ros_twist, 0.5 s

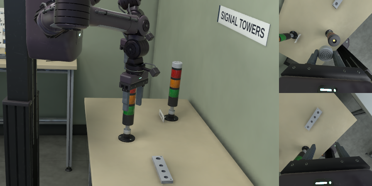R 374 -279 1031, 0 0 -100, -56 -83 0, 68. L 356 33 1084, 0 1 -100, -72 -69 0, 49. Base. Camera 382 -1548 1538, 1 94 -34, 100 2 8

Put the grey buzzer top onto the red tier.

right_twist: {linear: {x: 0.001, y: 0.000, z: 0.000}, angular: {x: 0.00, y: 0.00, z: 0.00}}
right_gripper: {position: 0.068}
left_twist: {linear: {x: 0.004, y: -0.088, z: -0.018}, angular: {x: -0.01, y: 0.00, z: 0.21}}
left_gripper: {position: 0.039}
cmd_vel: {linear: {x: 0.000, y: 0.000}, angular: {z: 0.000}}
